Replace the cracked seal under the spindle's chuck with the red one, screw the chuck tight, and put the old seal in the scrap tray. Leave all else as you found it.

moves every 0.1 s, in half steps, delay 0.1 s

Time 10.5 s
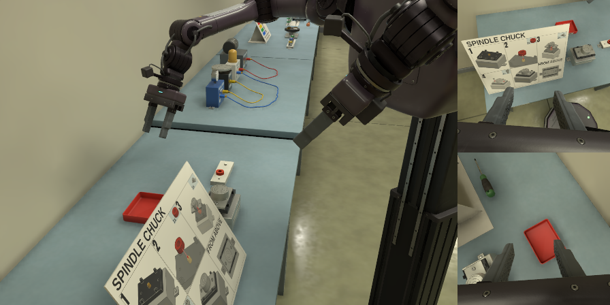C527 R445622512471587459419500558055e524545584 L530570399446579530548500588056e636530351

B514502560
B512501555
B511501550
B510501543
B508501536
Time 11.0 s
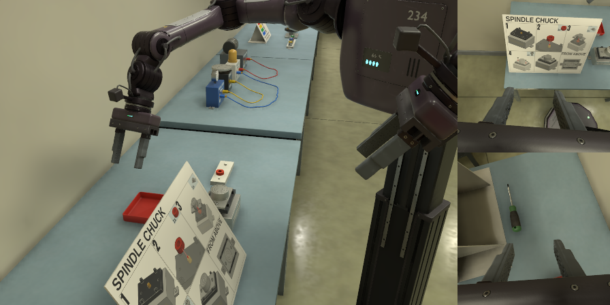C527 R436622469481587454408500538055e498545557 L546570378441579517527500596056e659530355

B506500530
B505500523
B504500515
B502500507
hold
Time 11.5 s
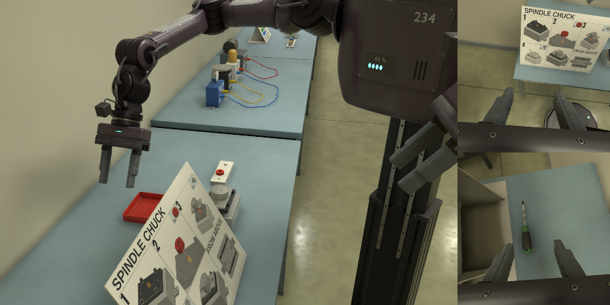C527 R436622449486587452404500528055e488545542 L554570370439579511517500599056e670530359

hold
hold
hold
hold
hold
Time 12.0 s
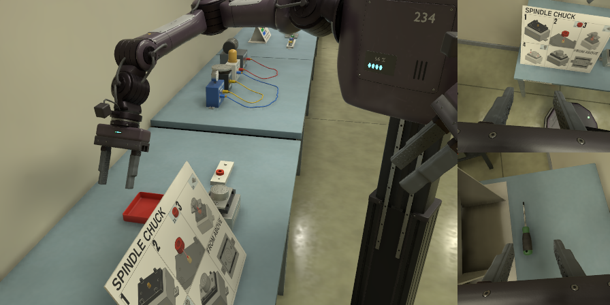C527 R436622448486587452404500528055e487545542 L555570370439579510516500599056e670530359

R504502500 L504502500
R504512502e498520498 L504512502e496514498
R504526502e498536498 L504526502e496530498
R504538502e498548496 L502538500e496542498
R502546500e498552496 L502548500e498544498
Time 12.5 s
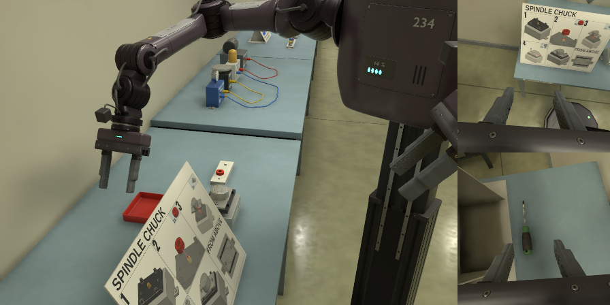C527 R436625448486587452404500528055e487548542 L555573370440579510516500599056e670534359

R502550500e498552496 L502552500e498544498
R502546500e498548496 L504546500e498542498
R504534502e498542498 L504534500e498536498
R504534502e498544498 L504536502e496536498
R502536502e498546496 L504538502e496540498
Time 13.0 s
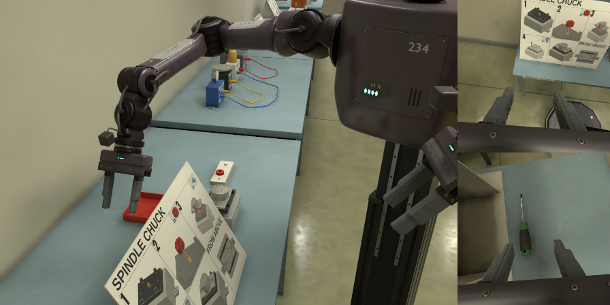C527 R436638448486587452404500528055e487560542 L554586369439579510517500599056e670545359

R502534500e498542496 L502534500e496536498
R502532500e498542498 L502532498e496534498
R502536500e498546498 L504538500e496540498
R504538502e498546498 L504538502e496542498
R504536502e498546498 L502536502e496540498
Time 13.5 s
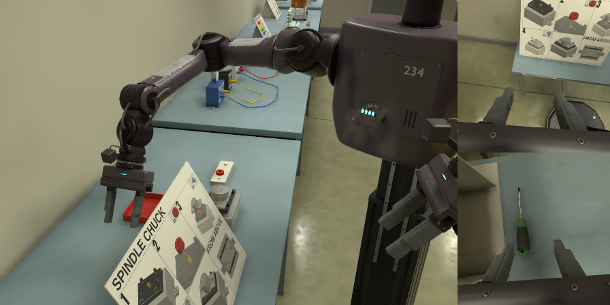C527 R436649448486587452404500528055e487571542 L555597369439579510516500599056e670556359

R504528502e498544498 L502530500e494538497
R502516500e498530498 L504518500e496526498
Re498514496
hold
hold
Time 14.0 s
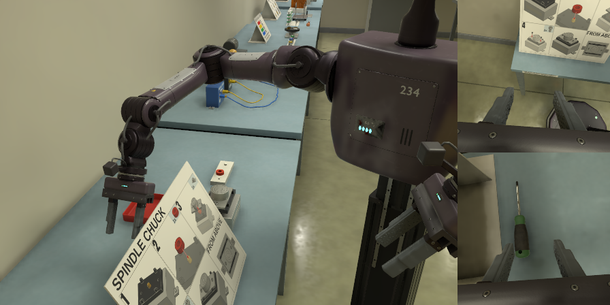C527 R436655448486587452404500528055e487579542 L555603369439579510516500599056e670564359

R504500502
L502500500
R504502498500500500495
R507510493
R510522483
R515536471500498500500
